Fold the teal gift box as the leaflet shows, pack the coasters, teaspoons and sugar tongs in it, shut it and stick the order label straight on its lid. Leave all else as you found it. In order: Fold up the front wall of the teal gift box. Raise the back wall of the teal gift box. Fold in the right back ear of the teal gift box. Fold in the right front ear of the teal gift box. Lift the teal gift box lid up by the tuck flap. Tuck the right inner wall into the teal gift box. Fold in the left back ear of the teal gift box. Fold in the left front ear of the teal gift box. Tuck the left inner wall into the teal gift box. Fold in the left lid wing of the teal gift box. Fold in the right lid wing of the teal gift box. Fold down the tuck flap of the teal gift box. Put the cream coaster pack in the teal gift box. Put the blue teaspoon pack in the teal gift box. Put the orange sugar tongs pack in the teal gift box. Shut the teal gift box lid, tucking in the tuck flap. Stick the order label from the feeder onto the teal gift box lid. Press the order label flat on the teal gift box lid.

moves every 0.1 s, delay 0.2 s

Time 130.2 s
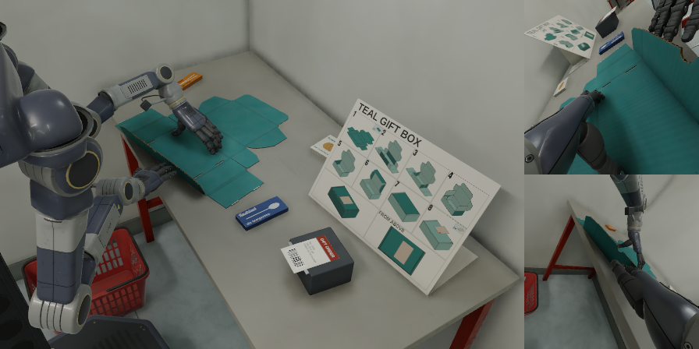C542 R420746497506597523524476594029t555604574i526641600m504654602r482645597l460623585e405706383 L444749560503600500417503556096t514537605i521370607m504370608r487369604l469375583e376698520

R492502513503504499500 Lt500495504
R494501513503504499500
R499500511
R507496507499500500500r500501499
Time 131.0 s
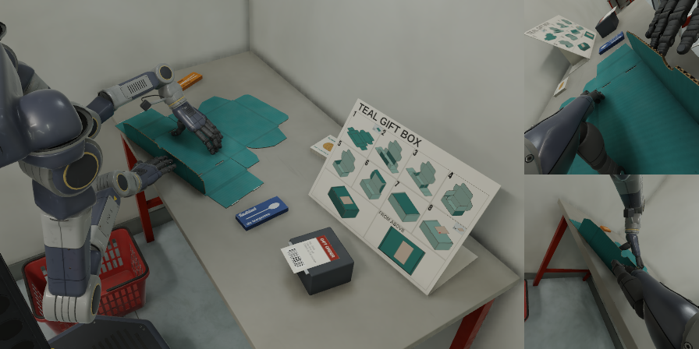C542 R421745506507597523529476593028t555604574i526639602m504654602r484644598l460623585e410709391 L444749560503600500417503556096t515537605i521370607m504370608r487369604l469375583e376698520

R515496508491500503500r498501499
R514497510489500504500r498500500
R514499511488501504500r498500500
R513501511487501504500i500503496m498500499r499501500
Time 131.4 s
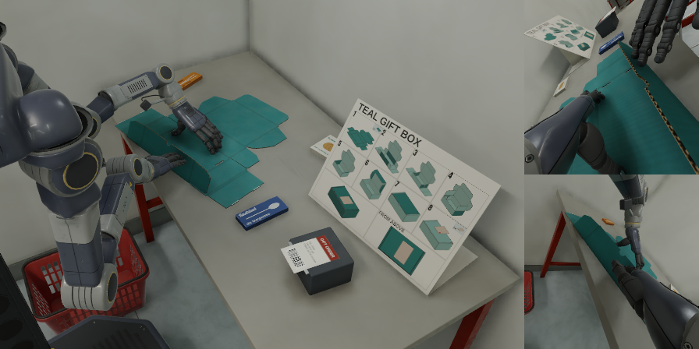C542 R427743509503599510529490595028t555604574i527640601m506653602r483645597l460623585e418710402 L444749560503600500418503557096t515537605i521370607m504370608r487369604l469375583e376698520

R510503509488501504500m496501499
R508505507489501503500r501500500 Lt501496504m503512506
R506507505491501503500m494500500r501499501
Rm494500500 Lt504497503
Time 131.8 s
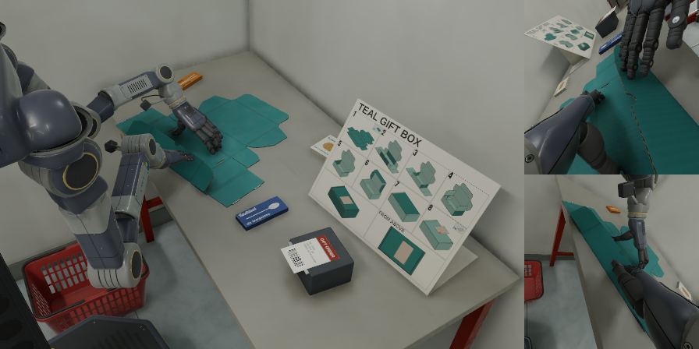C542 R430742512499600496529504596029t555604574i526640601m508654601r482646597l460623585e426709413 L444749561503600500417503556096t513536606i521370607m502372609r487369604l469375583e376698520

R502507501497501501500m493500499 Lm505510505
R500506498500501500500m493499500 Lt505497503m506509505
R497505495503501499500m493499500
R494503491507502498500 Lt505497503
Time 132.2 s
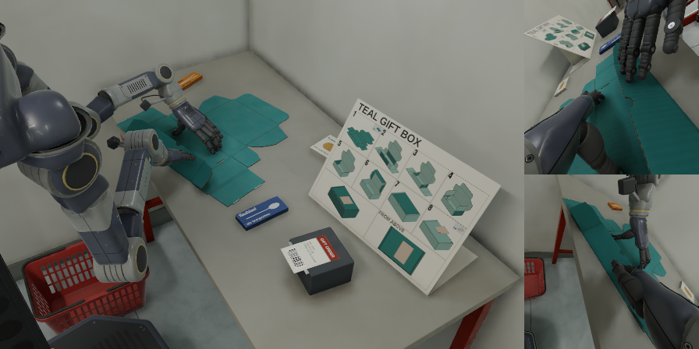C542 R430742512500600498528502596029t555604574i526640601m506654601r483645597l460623585e425710412 L444749561503600500417503556096t513536606i521370607m503371609r487369604l469375583e376698520

R489502488510502498500m494500500 Lm505509505
R484502486512501497500 Lm504508505
R483504486511500497500
R484506487509500497500m499498502 Lt503496503m504507505
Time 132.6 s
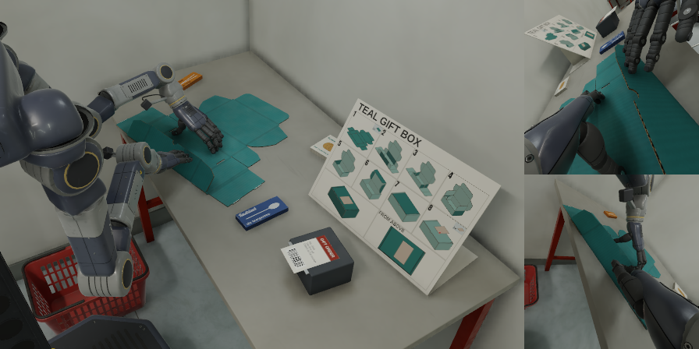C542 R427743509503599511529488595029t555604574i526641601m501654600r483645597l460623585e415710399 L444749561503600500417503556096t515537606i521370607m504371609r487369604l469375583e376698520

R488505486506499498500
R493503483502497499500m500498503 Lm504507504
R499502482500497500500m503500501 Lm504507504
R501501484500497501500m504500500
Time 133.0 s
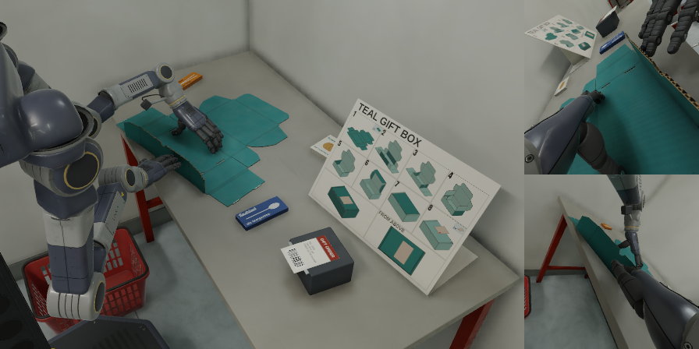C542 R421744503507597523527476593028t555604574i526641601m500653602r483645597l460623585e407707387 L444749561503600500417503556096t515536606i521370607m504371609r487369604l469375583e376698520

R500500489 Lt504497502m504506504
R500500496499499500500
Rm501501500 Lt504498502
R500500500 Lm504506503
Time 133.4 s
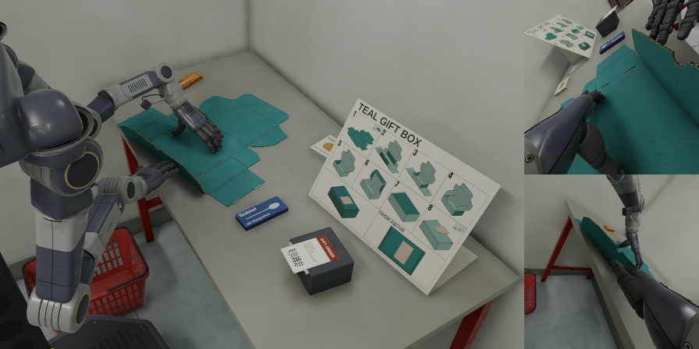C542 R421745497505597524524476594028t555604574i526641601m504653602r483645597l460623585e404706383 L444749561503600500417503556096t515536606i521370607m504371609r487369604l469375583e376698520

Lm504505503
Lt503498501
Lt503498501
R499500499m500500499
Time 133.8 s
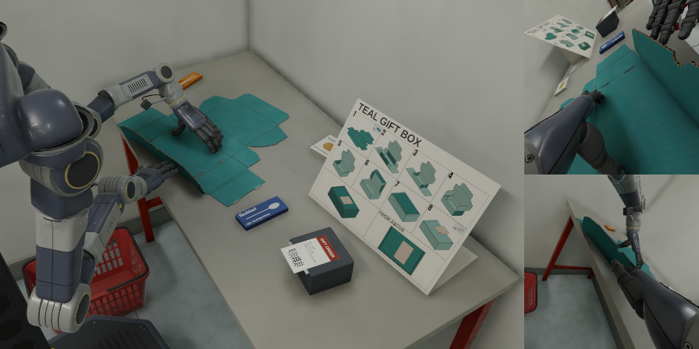C542 R421745498506597523524476594028t555604574i526641601m504654602r483645597l460623585e404706383 L444749561503600500417503556096t515536606i521370607m504371608r487369604l469375583e376698520

Lt503499501m504504503
R500500499m500500499
hold
hold
R501499498 Lt503500500
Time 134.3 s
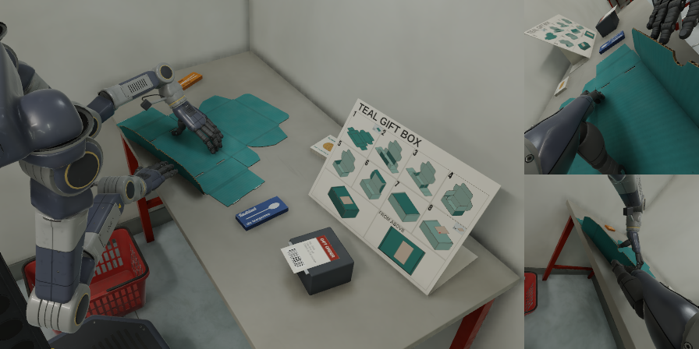C542 R421745497506597523524476594028t555604574i526641601m504653601r483645597l460623585e404706383 L444749561503600500417503556096t515536606i521370607m504371608r487369604l469375583e376698520

R503498496500499500500m500500501 L496509495m504503503
R507495491500497500500 L496506494
R511493486499496500500 L496502495
R516491480498495500500 L497497496t502500500m503504503
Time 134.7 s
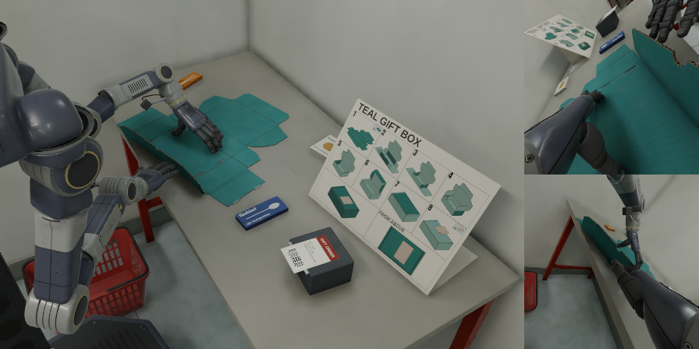C542 R424743495505597523521477595029t555604574i526641601m504654602r483645597l460623585e403705382 L444749561502600500417502556096t516537605i521370607m505369608r487369604l469375583e376698520

R520489477498493501500 L498492497
R524489476498492501500 L499488498t499500500m500502502
R526490477498492500500 L499486499t498500500m497498498
R527491480498492500500 L498486499500498500500m497497497
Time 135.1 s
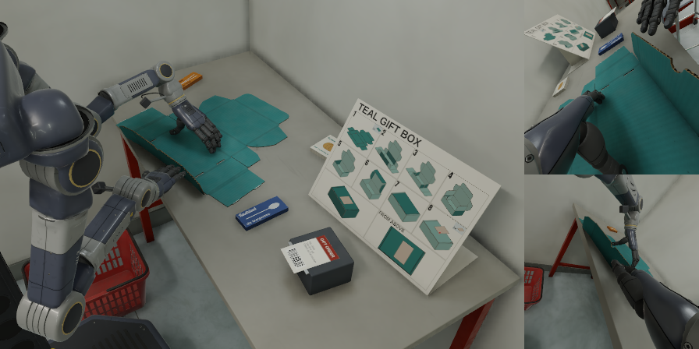C542 R432739486502598521513479597028t555604574i526641600m504653602r483645597l460623585e402703378 L443746560501600500418501557096t517536606i521370607m507373611r487369604l469375583e376698520

R528492483499492500500 L497487499500495499500m497497497
R528492484499492500500 L496489498500492499500
R528493483499492500500 L494489497499491499500
R529492482499491500500 L493489497499490498500
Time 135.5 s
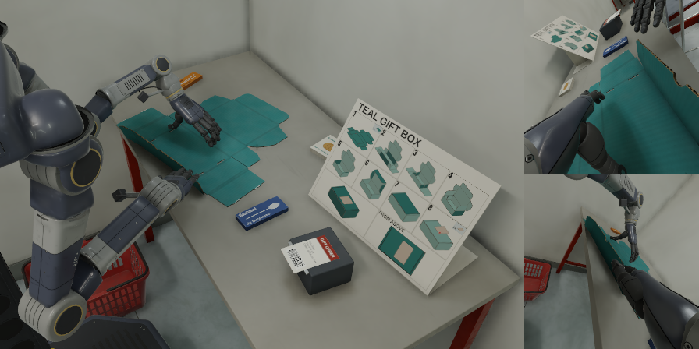C542 R444736478500598519501481598028t555604574i526641600m504653602r483645597l460623585e403705381 L442741560502600500414502551096t515536606i521370607m504370608r487369604l469375583e374700518

R530492482499491500500 L492489497499488498500
R530493483499492500500 L493489497500488498500
R529496485499492500500 L493490497500488498500
R527500492500492500500 L493491497499488499500
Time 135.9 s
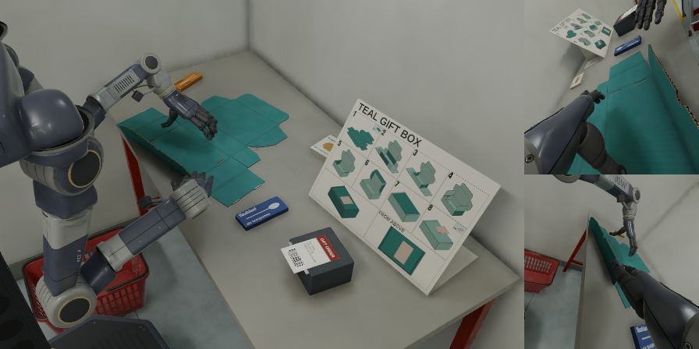C542 R457732471497598518488482598028t555604574i526641600m504653602r483645597l460623585e406708392 L440736559505600499407505536096t515536606i521370607m504370608r487369604l469375583e370703512

R526503501501492500500 L494490497499489499500
R526507509501492500500 L494489497499489498500
R527510514502492501500 L493489497500488498500
R526512517503492501500 L492490496500488498500
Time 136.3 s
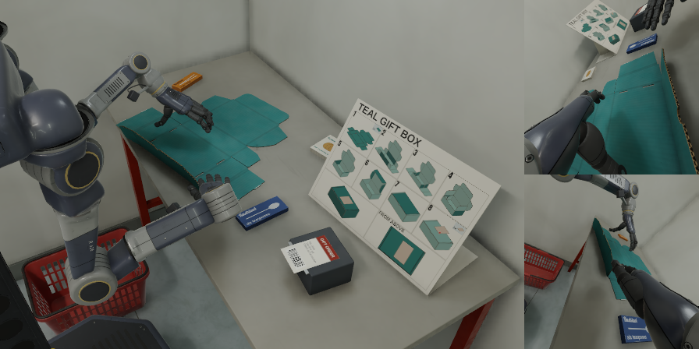C542 R469734471495598519475480595028t555604574i526641600m504653602r483645597l460623585e415710407 L437731558508600499402508518096t515536606i521370607m504370608r487369604l469375583e367706507

R524512518503493500500 L493491496499489498500
R520510516503494500500 L494492497499491499500
R516508512502495500500 L495493498500493499500
R510505507501497500500 L496496499500496499500
